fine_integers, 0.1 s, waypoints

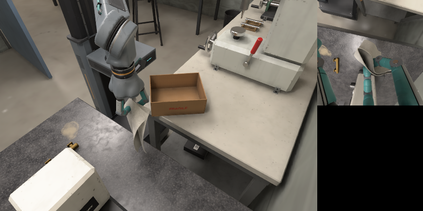R 535 -381 300, 0 0 -100, 95 -31 0, 67, tips 0 -109 129, 7 -3 131, -7 -4 131. Camera 866 -655 771, -43 53 -73, 80 60 -3
53535,-38107,30019,-25362,-18484,22,6711,0,-10890,12879,745,-282,13102,-664,-409,13122

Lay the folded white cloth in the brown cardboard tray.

53541,-38083,30020,-25382,-18475,99,6658,0,-10939,12881,-630,-370,12281,792,-456,12216
